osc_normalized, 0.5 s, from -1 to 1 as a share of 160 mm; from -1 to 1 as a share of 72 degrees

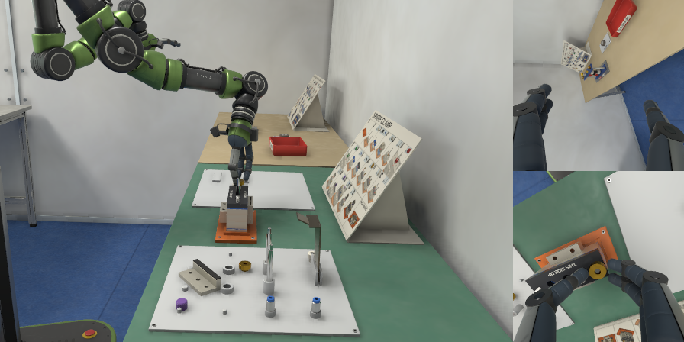R 584 -219 917, 0 1 -100, 55 84 1, 27, tips 0 -24 145, 12 21 146, -12 21 146. L 469 491 1169, 71 50 -50, -41 -28 -87, 126, tips 0 75 145, 12 -74 147, -12 -74 147. Base. Camera 297 -1366 1282, 27 92 -28, 96 -27 4

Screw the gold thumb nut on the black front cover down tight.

[0.000, -0.002, 0.002, 0.001, -0.001, 0.738, 0.52, 0.000, -0.007, 0.000, 0.000, 0.007, 0.000, 0.000, 0.007, 0.000, 0.000, 0.002, -0.001, 0.000, 0.000, 0.000, -1.00, 0.000, 0.000, 0.000, 0.000, 0.000, 0.000, 0.000, 0.000, 0.000, 0.000, 0.000, 0.000]
